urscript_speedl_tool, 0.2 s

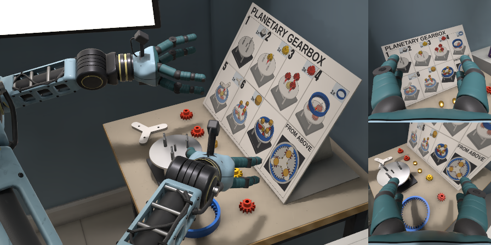R 30 632 707, 25 56 79, 95 0 -30, 112, tips 19 -66 131, 19 66 131, -19 66 131, -19 -66 131. L -13 528 927, 99 7 13, 11 22 -97, 112, tips 19 66 131, 19 -66 131, -19 -66 131, -19 66 131. Base. Camera 763, -4 59 80, 100 7 0

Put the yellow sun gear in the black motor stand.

speedl(in_tool([0.018, 0.002, 0.012, 0.03, -0.04, 0.01]), a=5) # right
rq_move(0) # right
set_thumb([0.000, 0.015, 0.000]) # right
set_index([0.000, -0.015, 0.000]) # right
set_middle([0.000, -0.015, 0.000]) # right
set_ring([0.000, 0.014, 0.000]) # right
speedl(in_tool([-0.014, -0.016, -0.009, -0.02, -0.09, -0.03]), a=5) # left
rq_move(0) # left
set_thumb([0.000, -0.015, 0.000]) # left
set_index([0.000, 0.015, 0.000]) # left
set_middle([0.000, 0.015, 0.000]) # left
set_ring([0.000, -0.015, 0.000]) # left
set_base([0.000, 0.000, 0.00])
